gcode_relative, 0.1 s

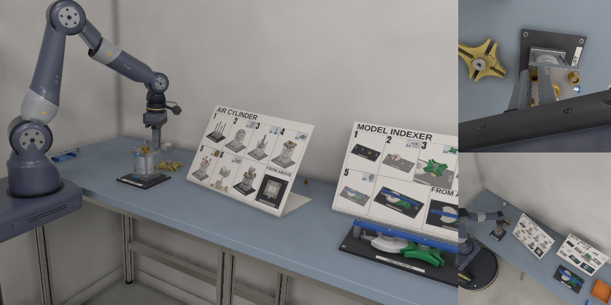R 420 -180 131, 0 0 -100, -92 -40 0, 12. Base. Camera -584 -1074 523, 82 48 -30, 52 -85 5

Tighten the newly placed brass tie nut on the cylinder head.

G91 G1 X0.0 Y0.0 Z0.0 A0.0 B0.1 C-11.4 S0.0
